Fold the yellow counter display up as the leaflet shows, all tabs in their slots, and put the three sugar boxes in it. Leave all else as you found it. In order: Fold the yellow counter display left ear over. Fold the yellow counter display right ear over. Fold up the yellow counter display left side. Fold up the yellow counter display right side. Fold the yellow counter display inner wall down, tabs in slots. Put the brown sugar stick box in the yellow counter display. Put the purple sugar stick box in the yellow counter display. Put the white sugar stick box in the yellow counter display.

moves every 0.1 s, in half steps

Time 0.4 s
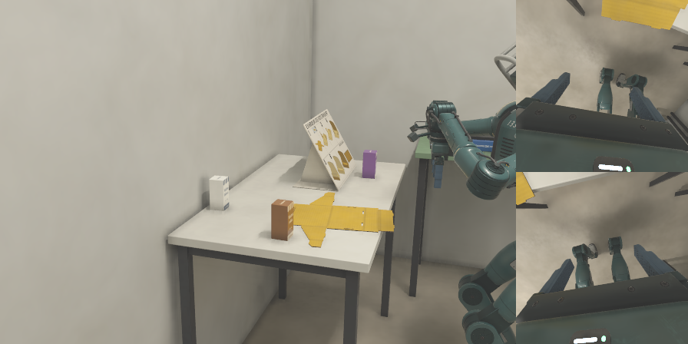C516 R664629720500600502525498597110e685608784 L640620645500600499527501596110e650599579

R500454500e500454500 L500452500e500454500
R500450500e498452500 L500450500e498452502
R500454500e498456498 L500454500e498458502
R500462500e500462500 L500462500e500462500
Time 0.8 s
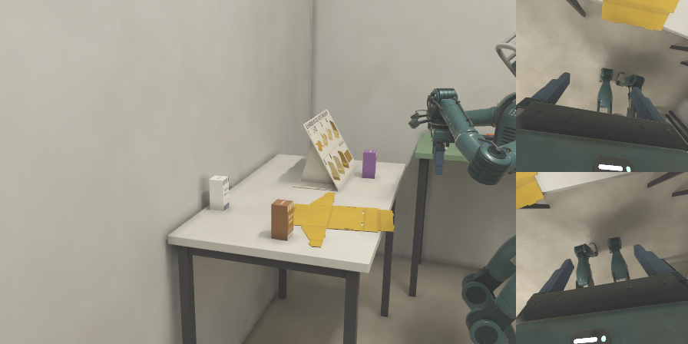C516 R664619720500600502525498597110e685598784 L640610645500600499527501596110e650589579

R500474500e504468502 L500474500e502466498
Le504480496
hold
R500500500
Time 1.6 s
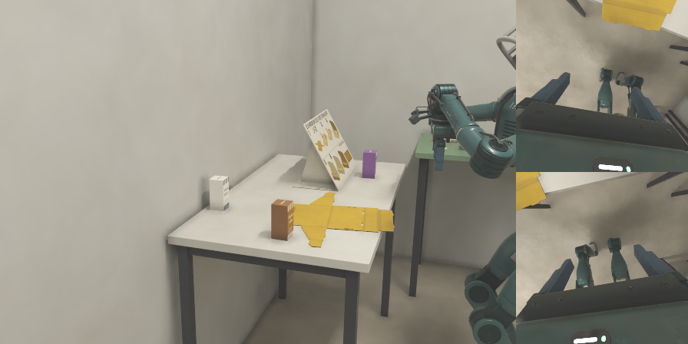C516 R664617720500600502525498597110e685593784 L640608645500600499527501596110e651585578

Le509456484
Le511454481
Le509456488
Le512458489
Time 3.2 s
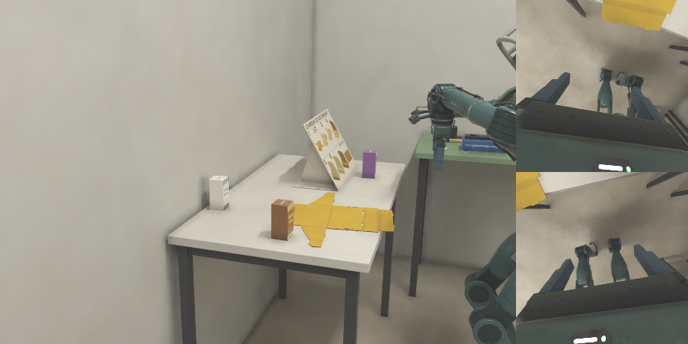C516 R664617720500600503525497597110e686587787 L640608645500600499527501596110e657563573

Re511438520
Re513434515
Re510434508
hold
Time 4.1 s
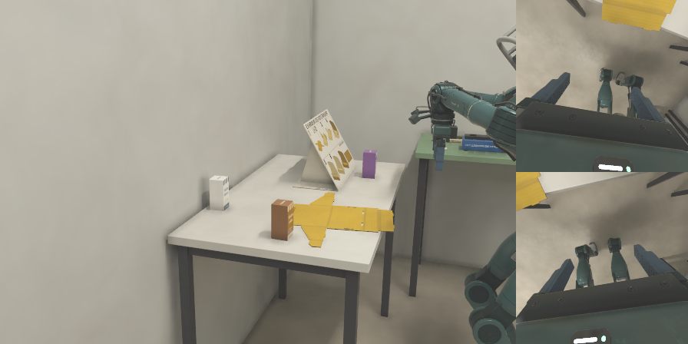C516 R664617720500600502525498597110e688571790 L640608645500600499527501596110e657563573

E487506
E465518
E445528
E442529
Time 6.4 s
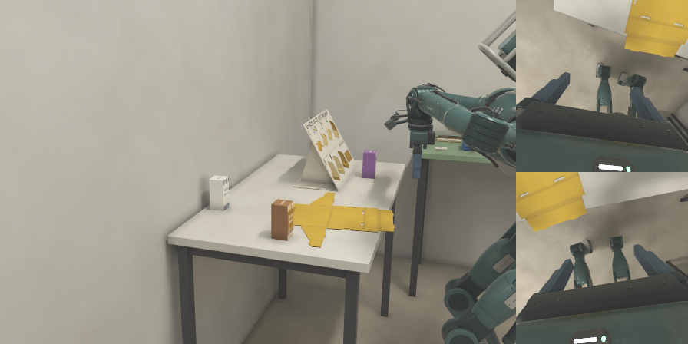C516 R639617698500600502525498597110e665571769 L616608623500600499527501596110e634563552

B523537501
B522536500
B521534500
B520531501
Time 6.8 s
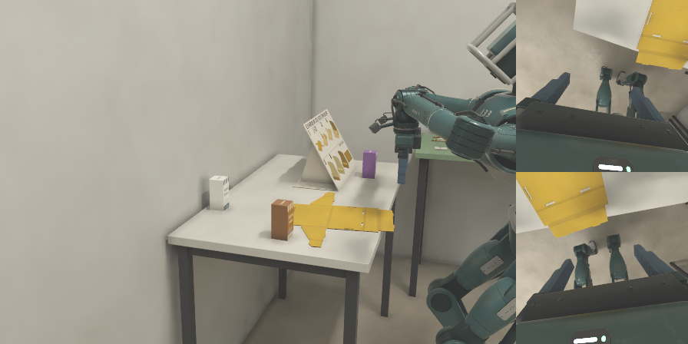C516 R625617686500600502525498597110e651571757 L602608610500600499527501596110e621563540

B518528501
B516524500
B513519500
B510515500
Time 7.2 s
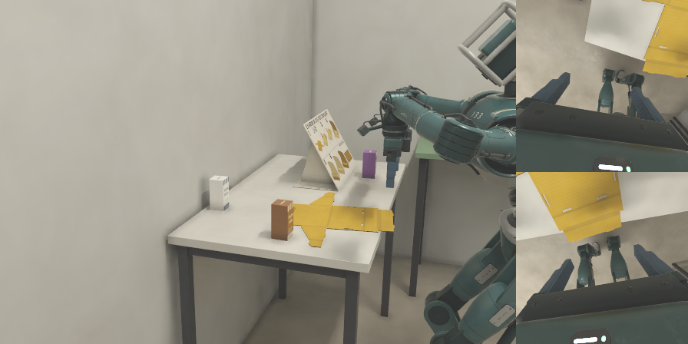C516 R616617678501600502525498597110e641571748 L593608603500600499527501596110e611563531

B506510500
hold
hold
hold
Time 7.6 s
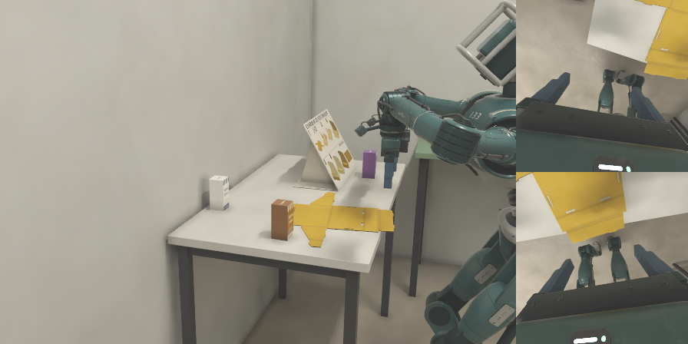C516 R615617677500600502525498597110e639571746 L592608601500600499527501596110e609563529

hold
hold
R485506527498522499460 L478512511502520501460
R469512557495546497460 L456522522505542503460
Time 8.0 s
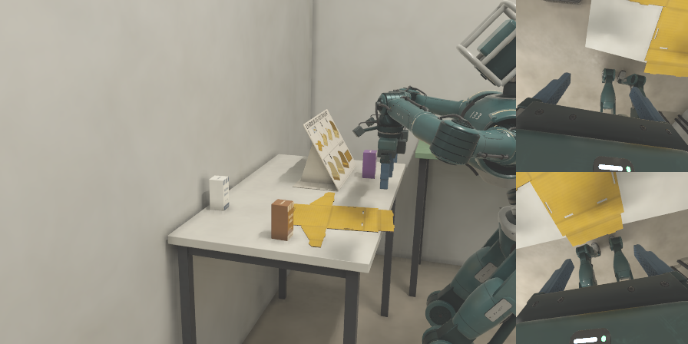C516 R613618680501600501535498594105e641571748 L589609603499600500536500593103e609563530

R460518577495558497460 L444530528505554503460
R460520581495560497466 L439532527505558503467
R460520581495562497500 L437534525506560505500
R460522583495564497500 L435534528506560505500
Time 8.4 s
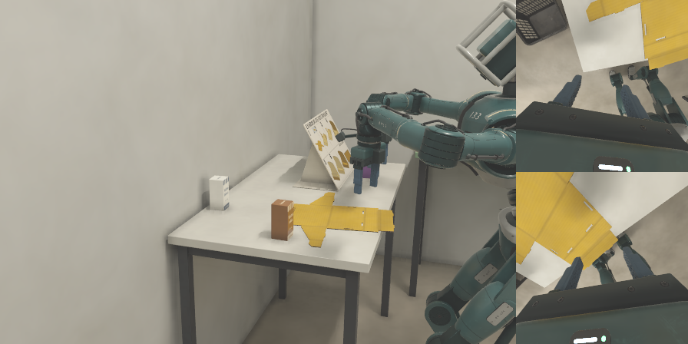C516 R604622697503600496573500568069e650575756 L576616608498600505572498569067e604567535

R460524583495564497500 L438532529506560505500e476510532
R460524581495562497500 L440532531506560505500e477506534
R457520580497562497500 L438532531506560505500
R457520580497562497500e513502509 L438532531506560505500
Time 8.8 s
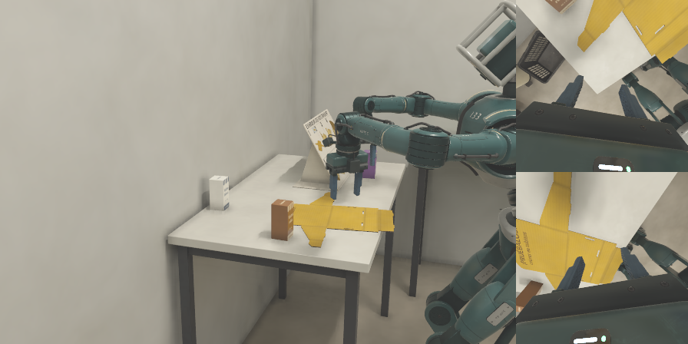C516 R595627714503600491596500528067e656578760 L562623615499600509595498531066e598570542

R455520580496562499500 L438530531506558505500
R456518582496562499500 L442530530506558505500
R461516577496558499500 L446528529506556505500
R465516565498550499500 L455526524505548503500
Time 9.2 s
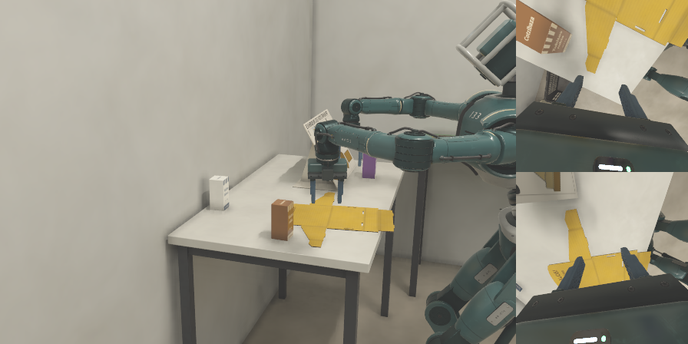C516 R585631730500599487599498484067e658579761 L550629621502599513599500490066e593574551

R478510538498530499500 L473514514503528503500
R491502511500510500500 L491504505
R500498500 L500500500501502502500
hold
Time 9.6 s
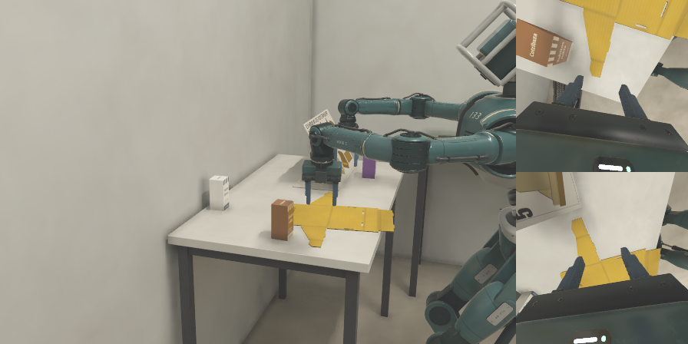C516 R583631733499599487597498475067e657580760 L548631622502599514598501481066e592575554

L500500500
L500504500500500500492
L497528503
L493558506
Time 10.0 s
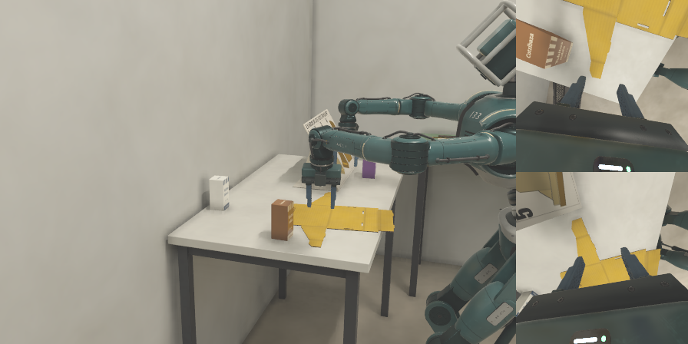C516 R583631733499599487597498475067e657580760 L548635623502599514598501481058e592576554

L490578509500502500500
L489586512e492530523
Re500496500 L491584513500502500500
L491574513
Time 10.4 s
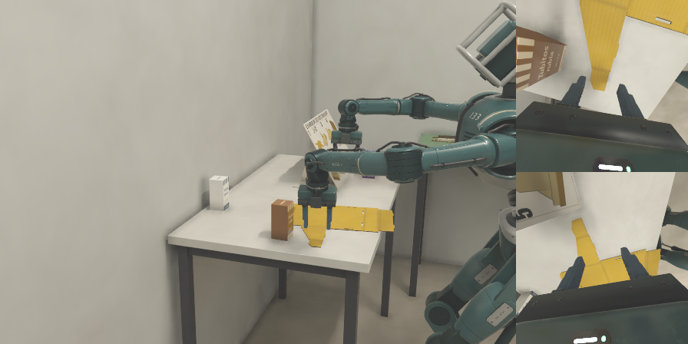C516 R583631733499599487597498475067e657580760 L545652625502599514598500480058e590583559

L496558507
L498544501
L498534499
L498532501
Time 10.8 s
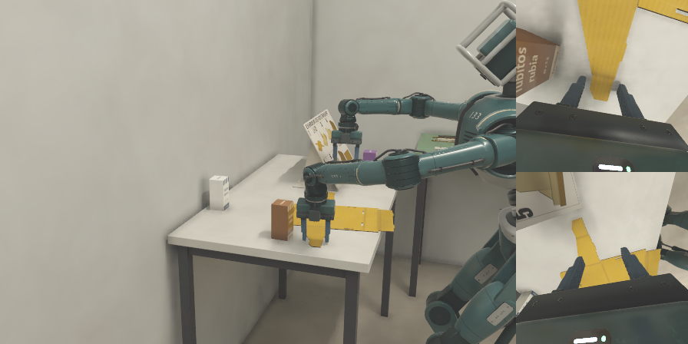C516 R583631733499599487597498475067e657579760 L545662626502599514598501480058e590588562

L501520502
L500508500
L500506500500502500477
hold
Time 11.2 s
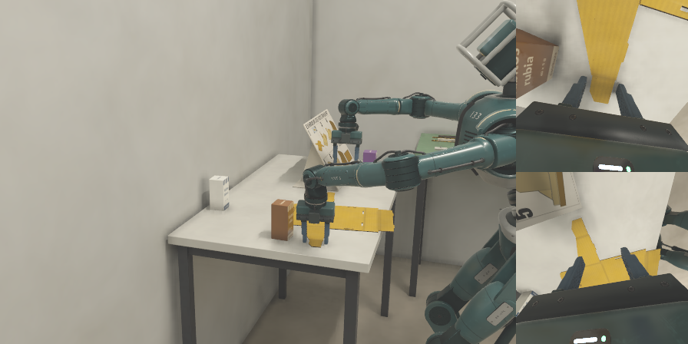C516 R583631733499599487597498475067e657579760 L545663626502599514598501479050e590589562

L500506500500500500500
hold
hold
hold
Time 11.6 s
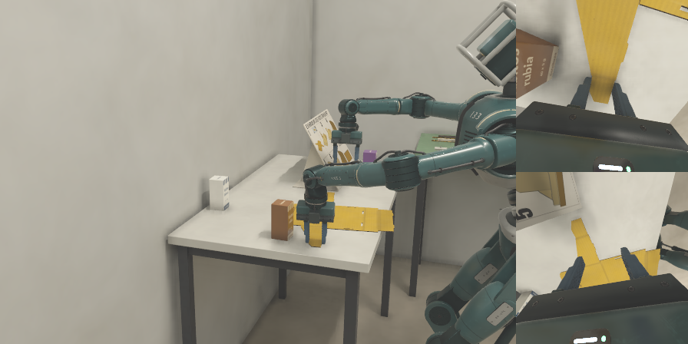C516 R583631733499599487597498475067e657579760 L545663626502599514598501479039e590589562

L506504498500506500495
L515500493500514500500
L517498493500516500500
L509496495
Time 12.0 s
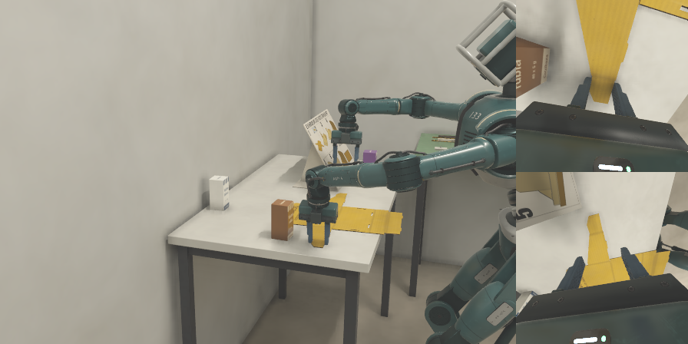C516 R583631733499599487597498475067e657579760 L547663625503599513596501471039e590589560

hold
L500498500
hold
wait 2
R499530502500500500492
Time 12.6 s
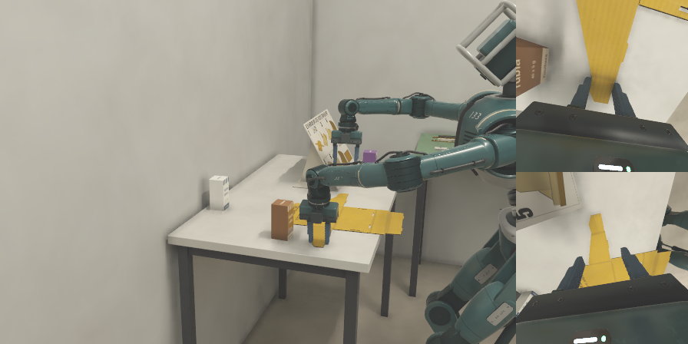C516 R583631733499599487597498475067e657579760 L547663625503599513596501471039e590589560

R497560505500502500500
R497580509
R495584512
R497584511500502500500
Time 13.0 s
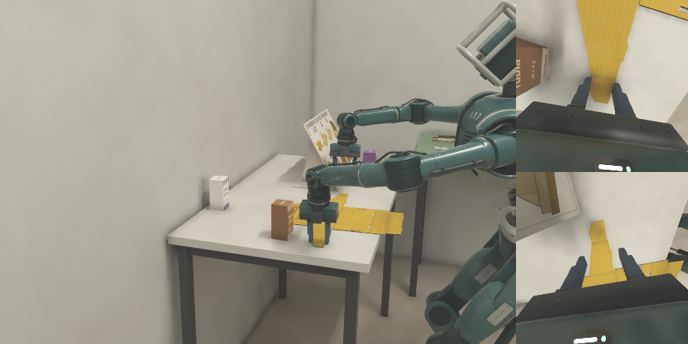C516 R582647735499599487597498474059e657586760 L547663625503599513596501471039e590589560

R500574508
R500556506
R499540504e497508497
R501534502
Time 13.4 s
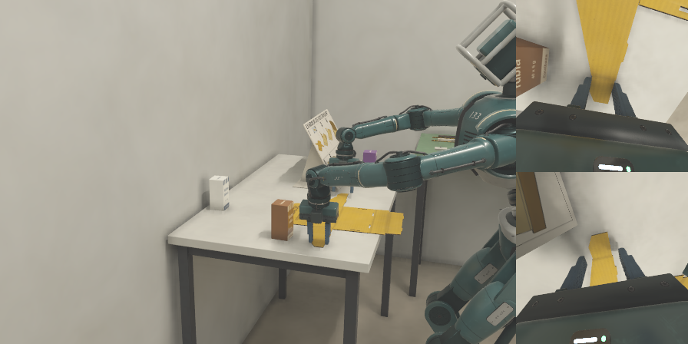C516 R582660736499599486596497474059e656590759 L547663625503599513596501471039e590589560

R501528502501500502476
R500520500500500500500
R500506500
hold
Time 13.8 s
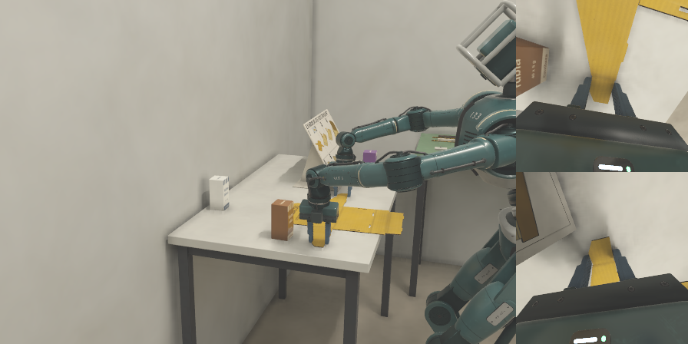C516 R582663737498599487596498473039e655592758 L547662625503599513596501471039e590589560

hold
hold
R502504499502500499495 L500498500496500501500
R502492499517500495500 L501492502483500505500
R501480498534500488500 L501484504467500510500
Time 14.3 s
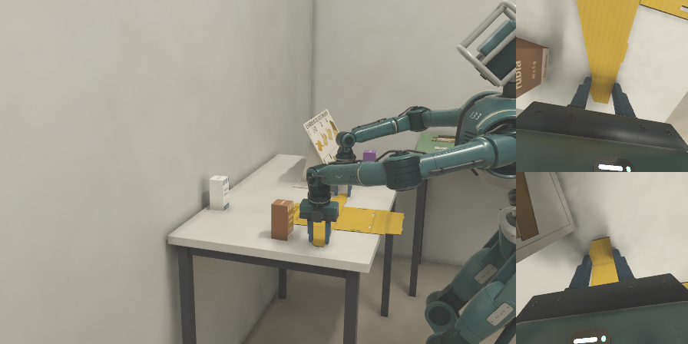C516 R582663736500600492596498473039e655591758 L547662625501600508596501471039e590588562

R499472498542500485500 L501476504460500514500
R498472494542500485500 L502474506458500515500
R498472494542500485500 L502474506458500513500
R496472493542500485500 L500476506456500513500
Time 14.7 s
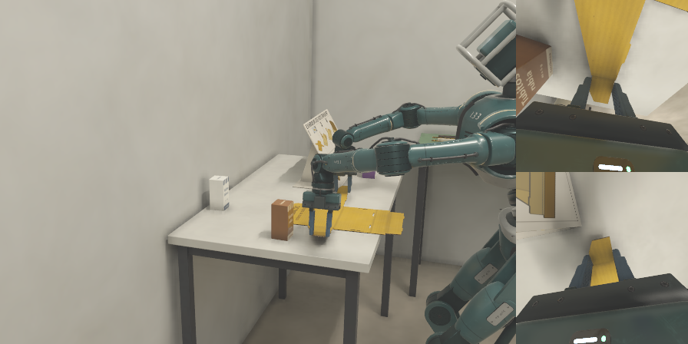C516 R582657736510597523596497472039e645587752 L547657625492597476596501471039e587583575

R495474491544498487500 L500476508457500515500e499478580
R495474491544498487500 L503476510457500515500
R497474490542500485500 L503476510458500513500
R497478490538500487500 L505480509462500512500
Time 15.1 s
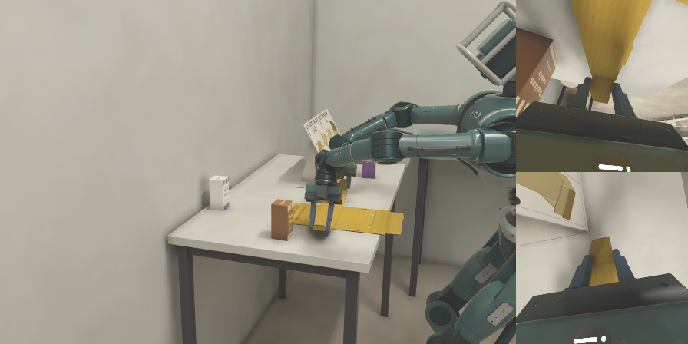C516 R582652735519583553596497471039e635584741 L548652627483583447596501471039e587580592

R498486494523500493500 L502488508477502507500
R499492498510500497500e493492490 L501496504
Re497492497
R499498498
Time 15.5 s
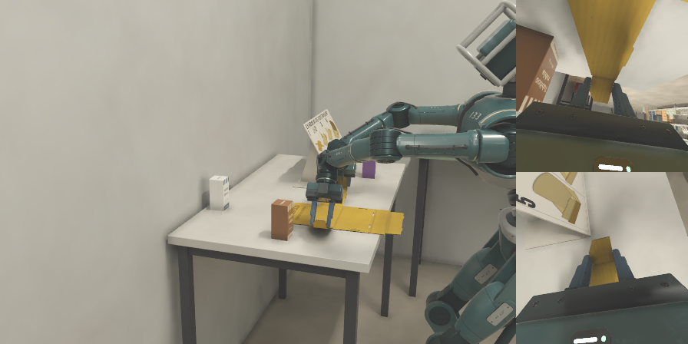C516 R581650734521576561596497471039e631584737 L548650627481577439596501471039e588581597

R500502500496500501500 L500500500502500499500
R501510502485500505500 L499510498515500495500
R502518506471500509500 L498518494529500491500
R504522507464500511500 L500524494536500489500
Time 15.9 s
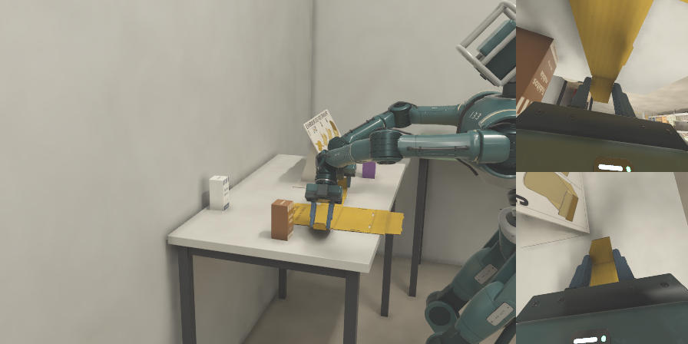C516 R581652735519583552596497471039e635584741 L548652627483583447596501471039e587581591

R504522507462500512500 L498524494538500488500
R501520504462500512500 L499522496538500488500e496504439
R501518504466500510514 L499520496534500490514
R501512502479500506509 L499512498521500494509
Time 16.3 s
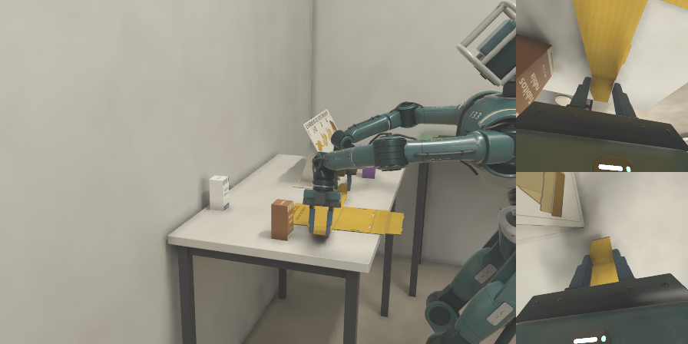C516 R582656736511596527596497473041e644586751 L548657626491596473596501471044e587582577

hold
L500500500
R501496502500498500500 L499496498500496500500
R505484509498476499500 L499484490502476501500
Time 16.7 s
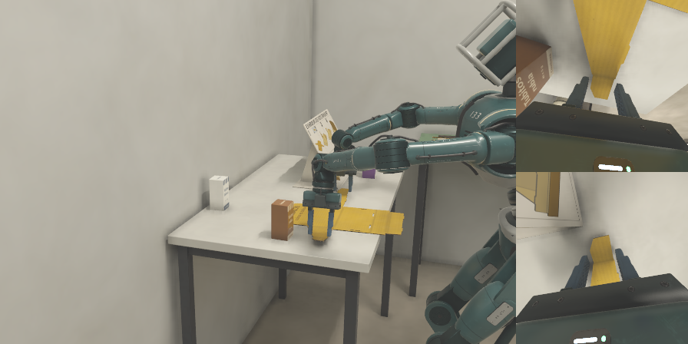C516 R582657736510597524596497473048e645586751 L548657626492597476596501472048e587582576

R510474518493452496490 L498474480507452504490
R510478526490440495500e535480527 L496478472510438505500
R509488529488436495500e535484525 L494490466510434505500
R507498531489434493500 L491498465510434505500
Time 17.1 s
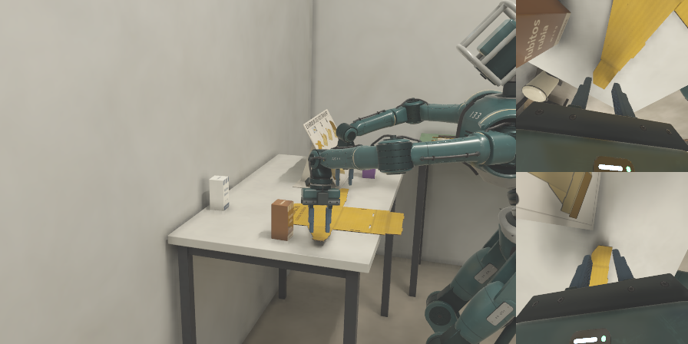C516 R584652741504598521599493514038e651583757 L547653620497598480599505513038e588581569

R508504533489432493500 L490502466510434505500
R509504535488432495500 L490502466512434505500e506500465
R513504536488434495500 L490502467512434505500
R512506532489434493500 L489504470512434505500
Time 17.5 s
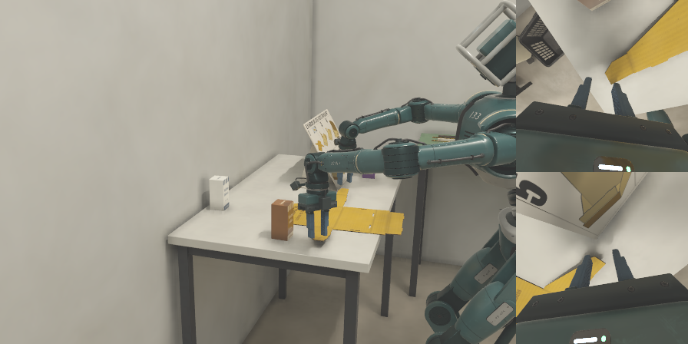C516 R586653749500599513580492560038e658583761 L545653612501599488581506559038e589582561

R511508530489432493500 L489510472510432505500
R511514528490432495500e517500507 L489516470510432505500
R513520528490436495500e512502505 L490522474510436505500
R513532517493450496500e502510501 L497536482509452503500
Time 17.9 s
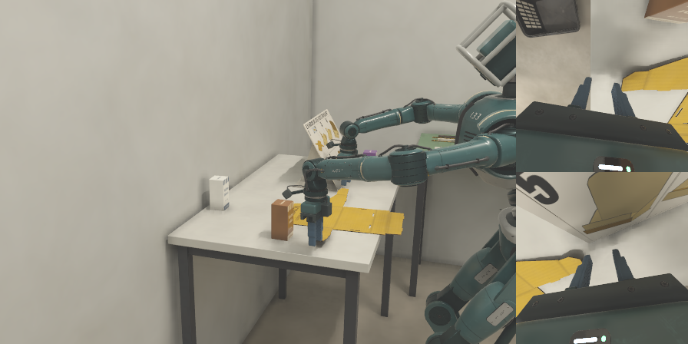C516 R589656756500600505541495591038e661584762 L543656606501600496542503591038e592584554

R510542505495468497500 L504546493505470503500
R506532500498484499500 L506532498503484503500
hold
L500500500500500500500
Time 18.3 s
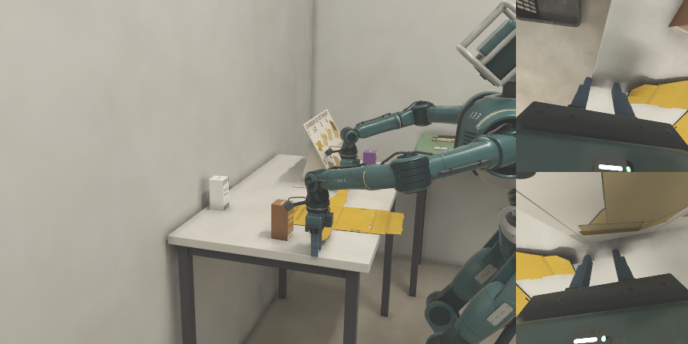C516 R590662757500600503527497596038e661586762 L543663605500600500528500596038e593587552

hold
hold
R494500481 L505498511
R489500464498500501500 L509498522502500499500
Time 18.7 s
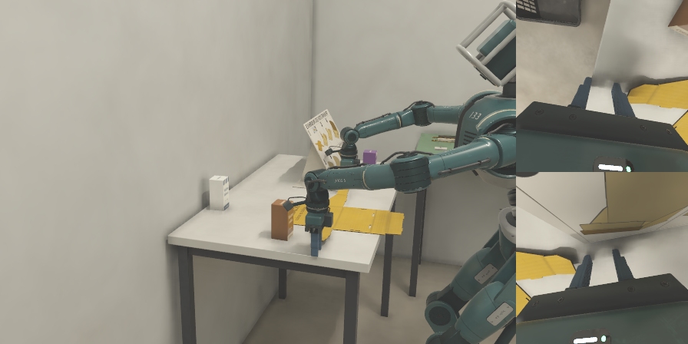C516 R590662755500600503527497596038e661586762 L544663606500600499528501596038e593587553

R491500469490500503500 L506498519510500497500
R496498487483500505500 L503496510517500495500
R496484487475500508500 L504484513523500493500e507496481
R491474478473500508500 L508474525525500492500
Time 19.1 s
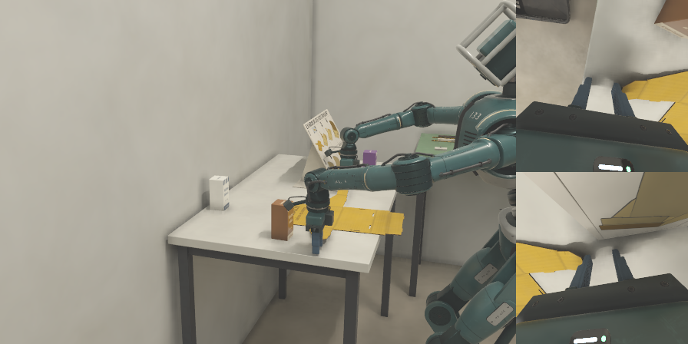C516 R588661751497600491527509596037e662587762 L545661609503599510528489595037e594588551

R488480468477500507500 L510478534525500492500
R490494466481500506500 L512492538519500494500
R490502467 L510500534511500495500
R489496470496500501500 L510494533
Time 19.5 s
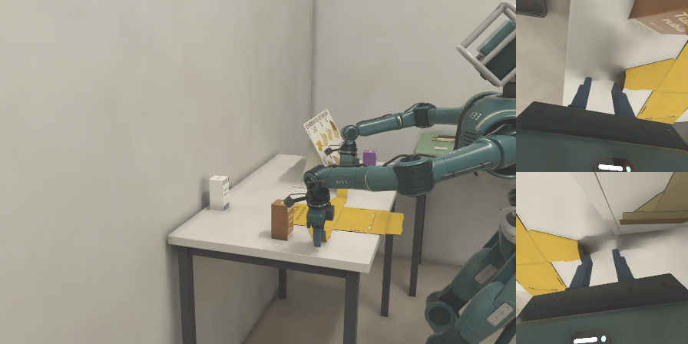C516 R586658744494597478526523594038e662589762 L547658617507597524527475593037e594589550

R489470470497498497500 L509470529499502496500
R491442471496498493500e482474495 L508442527498502492500
R491434469495498491500 L509434531499502490500
R490440466495496491500 L512440534499504490500
